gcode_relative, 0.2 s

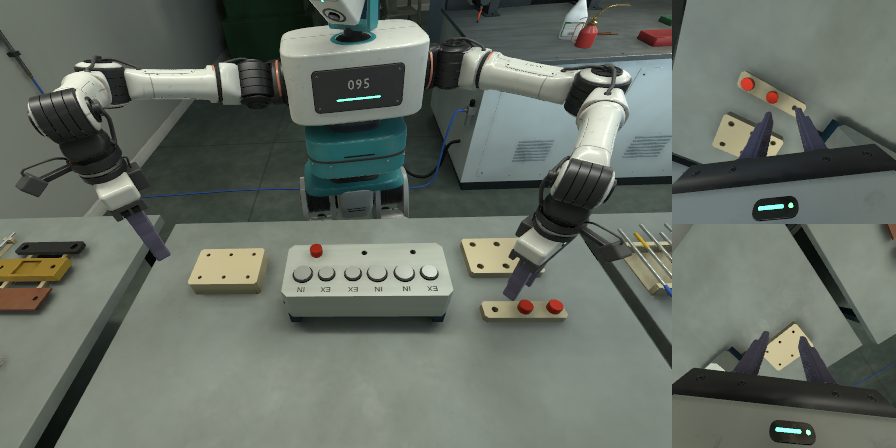R 420 -432 228, 0 0 -100, -82 -57 0, 55. L 524 267 100, 0 -1 -100, 51 -86 0, 42. Base. Camera 858 -93 664, -71 1 -71, 9 99 -7

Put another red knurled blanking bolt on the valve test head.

T2 G91 G1 X6.2 Y22.5 Z-16.9 A0.1 B-0.2 C6.4 S42.4
